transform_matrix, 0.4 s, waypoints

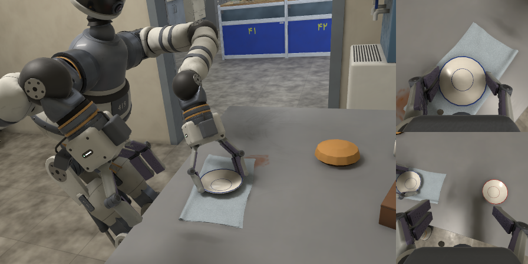R 425 -431 131, 46 14 -88, 28 -96 0, 120. L 466 -203 20, 39 -33 -86, -71 -70 -5, 92. Camera 705 -815 446, -38 83 -42, 92 36 -12
right matrix: 0.842 0.279 0.462 0.425 0.245 -0.960 0.135 -0.431 0.482 -0.001 -0.876 0.131; gripper: 0.120
left matrix: 0.586 -0.711 0.388 0.466 -0.631 -0.701 -0.333 -0.203 0.509 -0.050 -0.859 0.020; gripper: 0.092

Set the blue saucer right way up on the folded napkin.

right matrix: 0.842 0.279 0.462 0.425 0.244 -0.960 0.135 -0.431 0.481 -0.001 -0.877 0.131
left matrix: 0.586 -0.711 0.389 0.466 -0.630 -0.701 -0.333 -0.203 0.509 -0.050 -0.859 0.019; gripper: 0.120
